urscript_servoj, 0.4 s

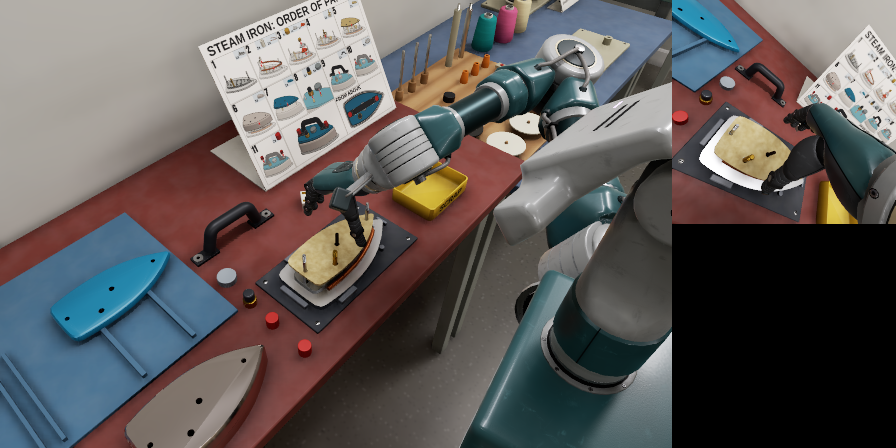R joints 114 64 -101 139 -112 85 -97, 431 -164 109, 0 0 -100, 99 -13 0, 96, tips 15 -9 124, 21 102 125, 4 105 126, -12 105 122, -28 104 103. Torso joints 557. Base. Camera 113 308 707, 38 -57 -72, -83 -56 0
servoj([1.9979, 1.1195, -1.7608, 2.4187, -1.9472, 1.4753, -1.6936])
rq_move(0)
set_thumb([0.015, -0.009, 0.124])
set_index([0.021, 0.102, 0.125])
set_middle([0.004, 0.105, 0.126])
set_ring([-0.012, 0.105, 0.122])
set_little([-0.028, 0.104, 0.103])
set_torso([0.557])
set_base([0.000, 0.000, 0.0000])

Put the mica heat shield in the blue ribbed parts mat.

servoj([2.0050, 1.1172, -1.8083, 2.4265, -1.9768, 1.4560, -1.6669])
set_thumb([0.015, -0.011, 0.124])
set_index([0.021, 0.104, 0.125])
set_middle([0.004, 0.104, 0.126])
set_torso([0.556])
